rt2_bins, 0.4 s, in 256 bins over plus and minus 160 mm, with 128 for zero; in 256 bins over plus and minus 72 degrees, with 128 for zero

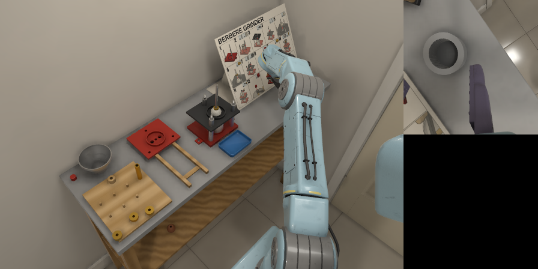R 492 -603 887, -25 -50 -83, -90 43 1, 70. Base. Camera 19 331 1705, 49 -46 -74, -69 -73 0

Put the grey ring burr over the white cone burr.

0 122 104 109 126 129 144 7 128 128 128
